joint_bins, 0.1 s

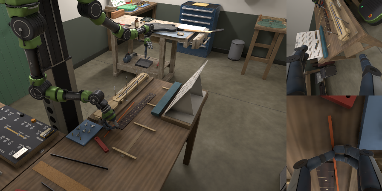R joints -20 -13 106 -13 -54 -160, 437 -115 874, 2 0 -100, -100 -6 -2, 0, tips 0 -7 129, 12 7 131, -12 7 131. L joints 80 46 46 7 -112 -127, 262 714 1049, 47 -71 -52, -47 30 -83, 126, tips 0 75 145, 12 -74 147, -12 -74 147. Torso joints 744. Base. Camera 1050 -846 1787, -38 73 -57, 88 48 2

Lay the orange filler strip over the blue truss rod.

128 128 130 128 126 128 0 128 128 128 128 128 128 128 128 128 128 128 128 128 128 128 255 128 128 128 128 128 128 128 128 128 128 128 128 128
